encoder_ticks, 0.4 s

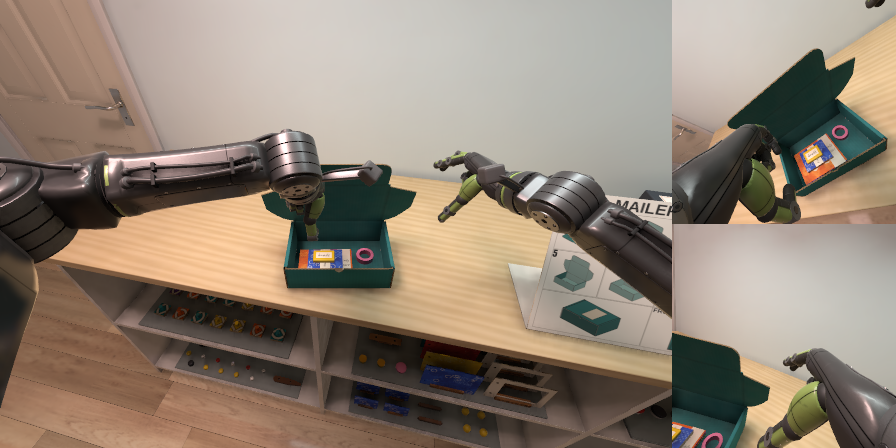R joints 54 57 -47 110 42 -46 64, 595 -214 1109, 43 44 -79, 90 -12 42, 96, tips 15 -12 123, 24 106 124, 6 106 125, -10 40 66, -21 39 59. L joints 96 24 -92 99 59 -82 79, 540 40 1066, 0 0 -100, -100 -2 0, 29, tips 16 -17 107, 16 -77 109, 6 -44 75, -10 -40 66, -22 -39 59. Torso joints 472. Base. Head 0 41. Camera 108 -2 1449, 75 0 -66, 0 -100 0
2666,2701,1513,3297,2528,1524,2773,96,15,-12,123,24,106,124,6,106,125,-10,40,66,-21,39,59,3139,2324,1006,3177,2719,1120,2944,29,16,-17,107,16,-77,109,6,-44,75,-10,-40,66,-22,-39,59,472,0,0,2048,2048,2517

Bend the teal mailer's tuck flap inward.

2665,2702,1513,3297,2528,1525,2773,96,16,-12,123,24,106,124,7,106,125,-10,40,66,-21,39,59,3139,2324,1006,3177,2719,1120,2944,96,16,12,124,23,-106,125,6,-105,126,-10,-40,66,-21,-39,59,472,0,0,2048,2049,2517
